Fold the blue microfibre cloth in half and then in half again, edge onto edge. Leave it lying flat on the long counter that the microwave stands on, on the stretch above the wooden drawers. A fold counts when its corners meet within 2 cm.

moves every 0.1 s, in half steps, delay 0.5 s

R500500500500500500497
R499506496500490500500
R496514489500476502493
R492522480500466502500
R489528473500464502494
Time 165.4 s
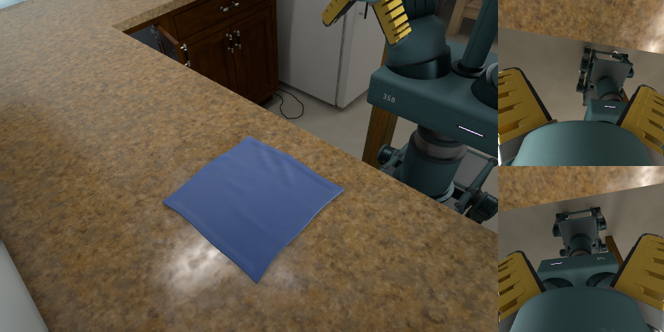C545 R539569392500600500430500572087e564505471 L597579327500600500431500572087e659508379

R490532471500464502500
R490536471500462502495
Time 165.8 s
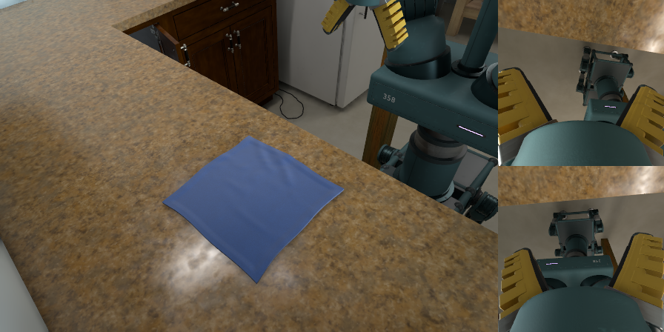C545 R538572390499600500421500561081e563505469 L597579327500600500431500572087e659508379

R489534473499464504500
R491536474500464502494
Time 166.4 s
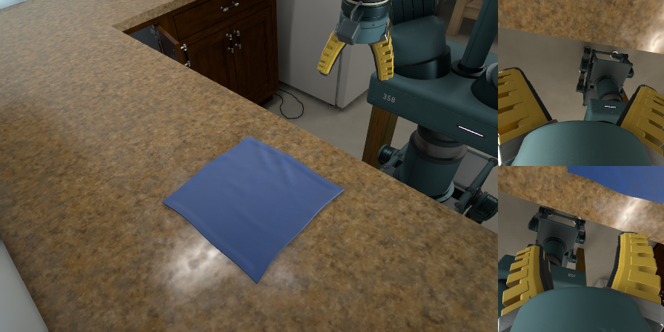C545 R535582381497600499403497525067e559508459 L597580327500600500431500572087e659508379

R491538476500464502500
R492540478500464502494
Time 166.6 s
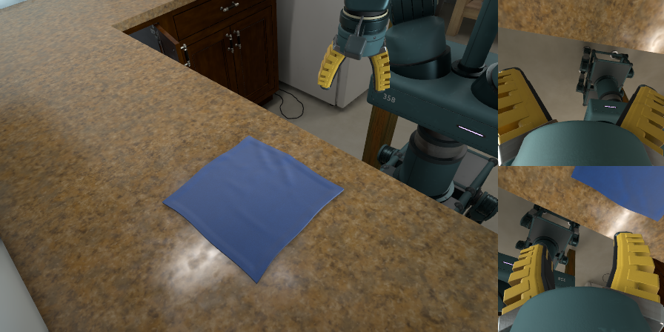C545 R534587377496600499400496508059e558510455 L597580327500600500431500572087e659508379

R494540480500462502500
R494540482500464502494
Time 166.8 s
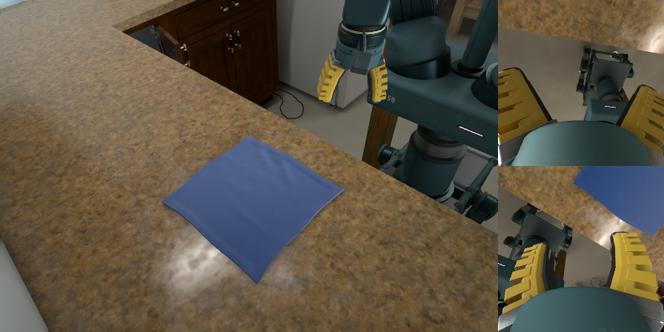C545 R533591375495600498400495495054e556512452 L597579327500600500431500572087e659508379

R494540482499464504500
R493544484499464504494
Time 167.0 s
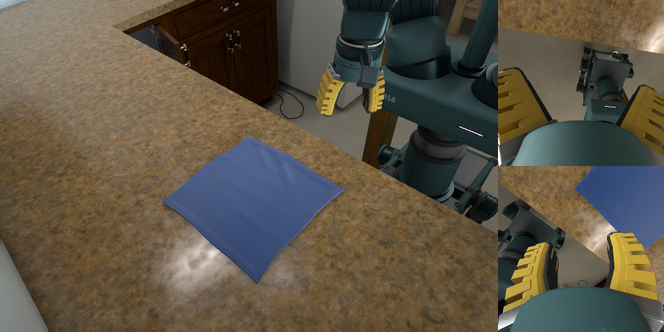C545 R532595372495600497402494481050e555514449 L597579327500600500431500572087e659508379

R495542487500464502500
R496544489500464502495
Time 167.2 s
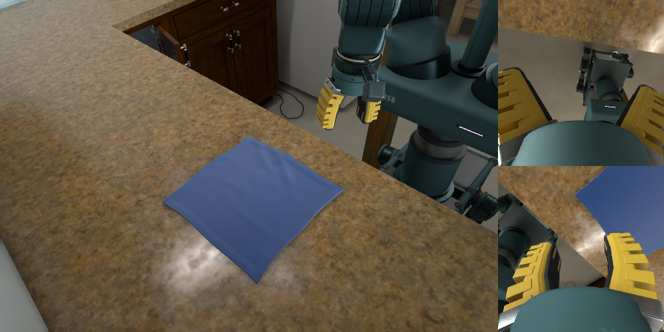C545 R531599370495600497404494471049e553516447 L597580327500600500431500572087e659508379

R498540491500464502500
R501536496500464502500
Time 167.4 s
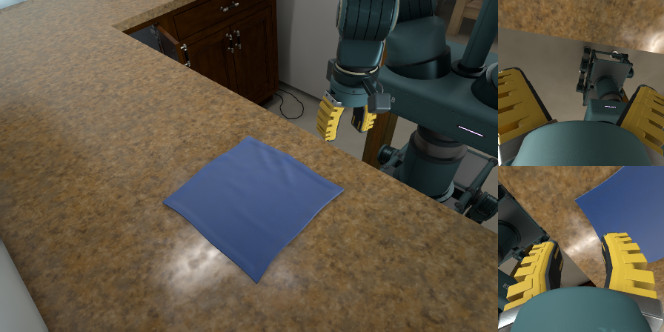C545 R530604368494600496411493456041e551518444 L597580327500600500431500572087e659508379

R498524500500474502500
hold
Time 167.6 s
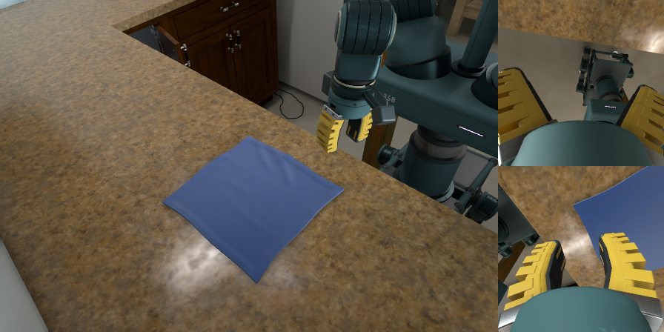C545 R530608367494600495416492447040e549520442 L597580327500600500431500572087e659508379

hold
hold
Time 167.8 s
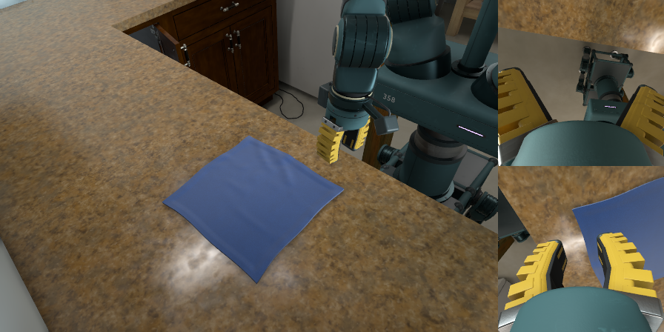C545 R530612366494600494424492436036e548522441 L597580327500600500431500572087e659508379

R500504498500498500500
R499532496
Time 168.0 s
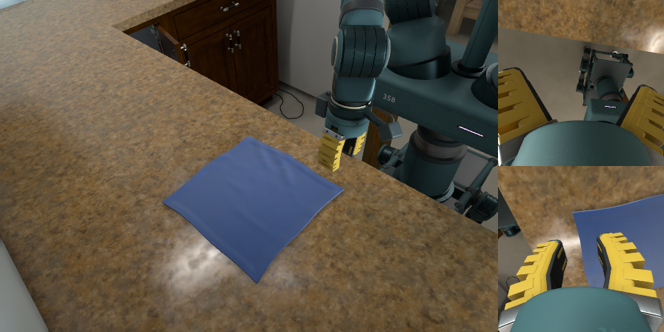C545 R530615366494600494431491428036e546523440 L597580327500600500431500572087e659508379

R497562493
R497576493
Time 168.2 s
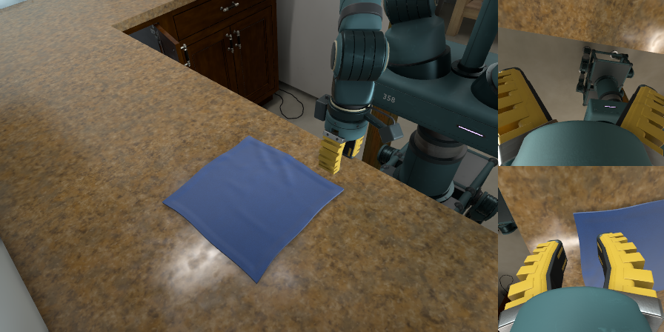C545 R530615366494600494432491427036e546523440 L597580327500600500431500572087e659508379

R500570492
R501552496
R500532500
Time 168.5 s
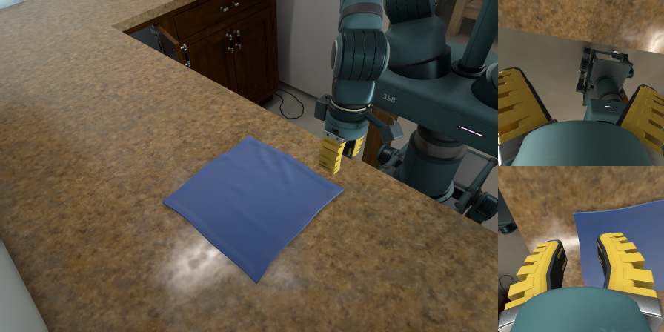C545 R530617365494600493433491427036e546524439 L597579327500600500431500572087e659508379

R500514500
R500508500
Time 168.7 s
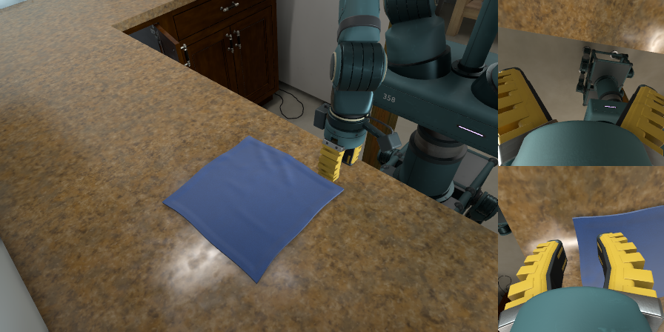C545 R529624365494600494432491427036e544528435 L597580327500600500431500572087e659508379

hold
hold
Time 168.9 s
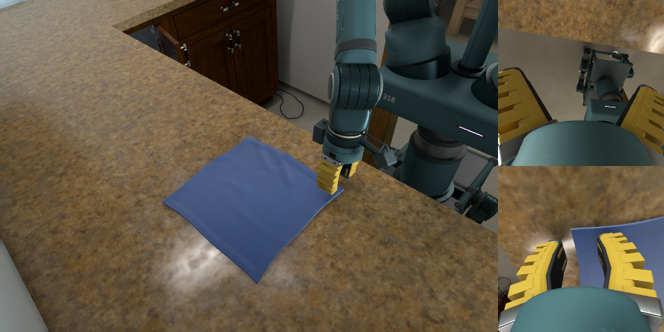C545 R529632364494600494432491427036e544531432 L597580327500600500431500572087e659508379

R497508497500500500487
R495506493502500498477
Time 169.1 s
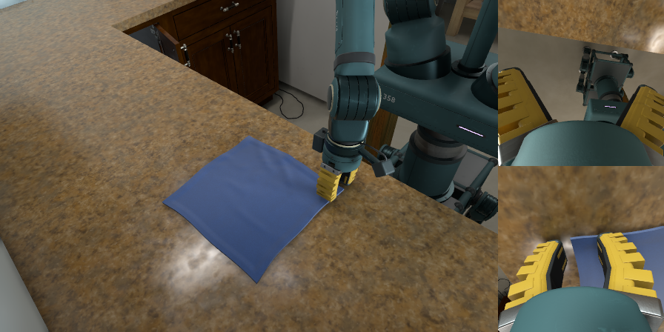C545 R529633364494600494432491427036e543531432 L597579327500600500431500572087e659508379

R492506490503500497500
R490506488503500497472
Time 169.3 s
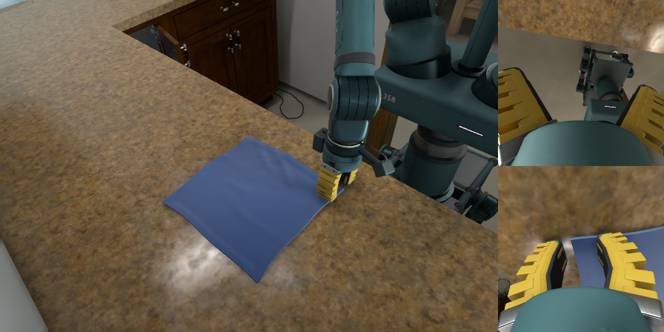C545 R529633364494600494432492427036e543531432 L597579327500600500431500572087e659508379

R490506492505500495500
R493504494505500495500
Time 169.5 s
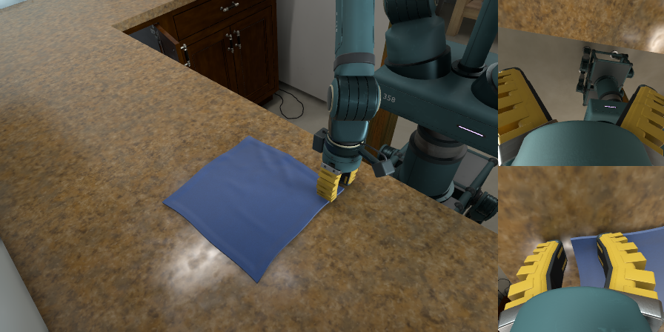C545 R529633364494600494432492427037e543531432 L597579327500600500431500572087e659508379

R491504492505500495500
R491504492
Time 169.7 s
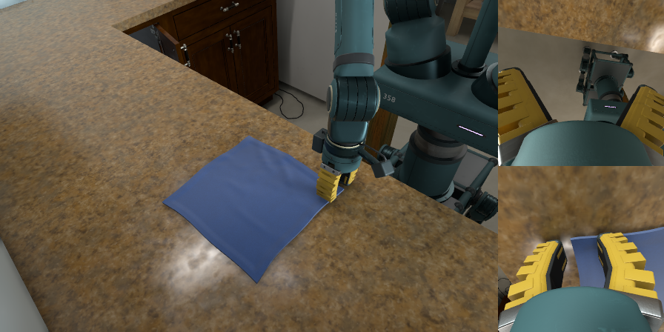C545 R529633364495600495432494427029e542533431 L597579327500600500431500572087e659508379

R495504495503500497500
hold
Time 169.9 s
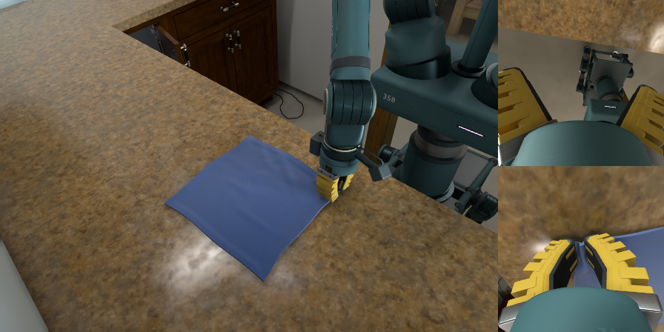C545 R528633362497600497432496426008e541534430 L597580327500600500431500572087e659508379

R500504500
hold
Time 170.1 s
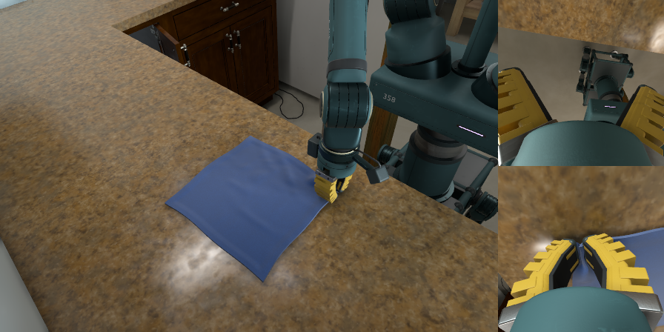C545 R527633362499600498432498427008e541535429 L597579327500600500431500572087e659508379

R500500500500500500500
R498478500497500503500
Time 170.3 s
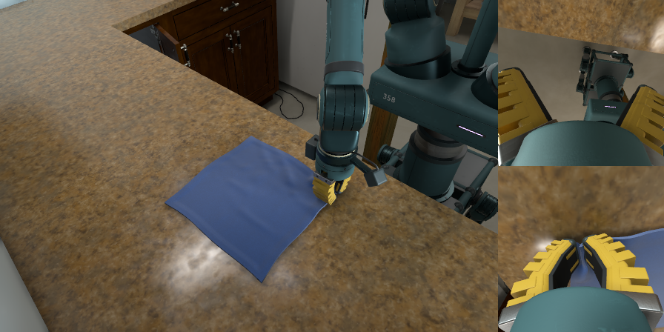C545 R526633361499600499432499426008e540536429 L597580327500600500431500572087e659508379

R497448497493500505500
R495416493491500506500
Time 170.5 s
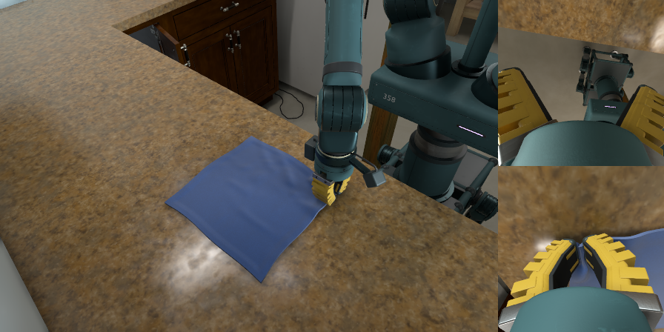C545 R526633361500600500432500426008e540536429 L597579327500600500431500572087e659508379

R490398490489500506500
R482396480489500506500
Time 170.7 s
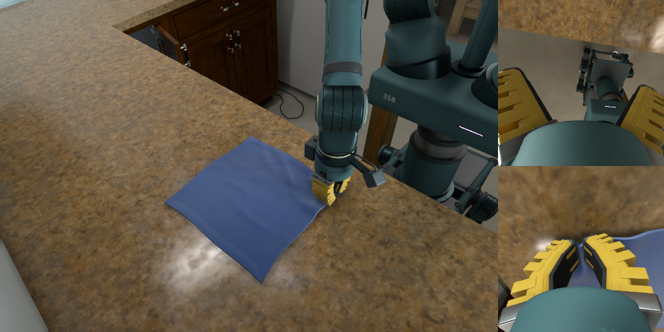C545 R526633361500600500432500427008e540536429 L597579327500600500431500572087e659508379

R472404469491500506500
R455428450491500506500
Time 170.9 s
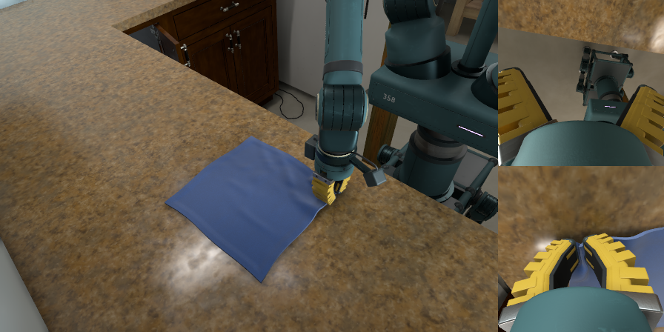C545 R526630361498600498432498427008e541533431 L597580326500600500431500572087e659508379

R440458434491500506500
R431502428491500506492
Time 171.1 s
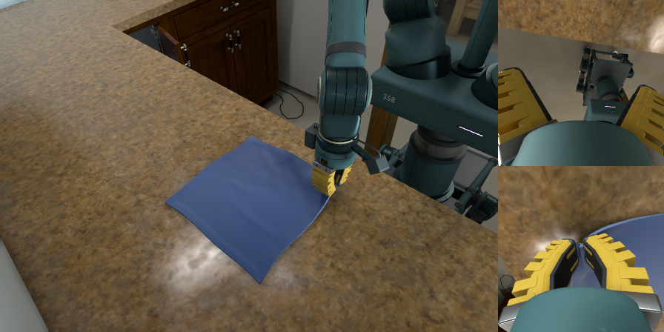C545 R525620360496600494432493427008e543529435 L597579327500600500431500572087e659508379

R431536428489500506500
R435552429488500508500
